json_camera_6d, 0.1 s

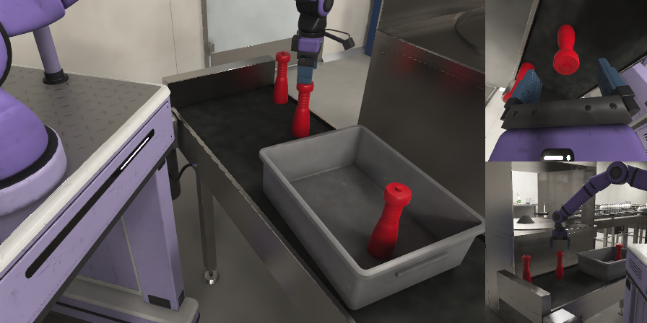R 179 -249 1094, 0 80 60, -28 57 -77, 94. Camera 654, 0 -80 -60
{"arm": {"position": [0.179, -0.249, 1.094], "rotation": [0.961, 0.166, -0.220, -0.276, 0.573, -0.772], "gripper": 0.094}}

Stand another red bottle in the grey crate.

{"arm": {"position": [0.175, -0.236, 1.112], "rotation": [0.961, 0.167, -0.220, -0.276, 0.575, -0.770], "gripper": 0.094}}
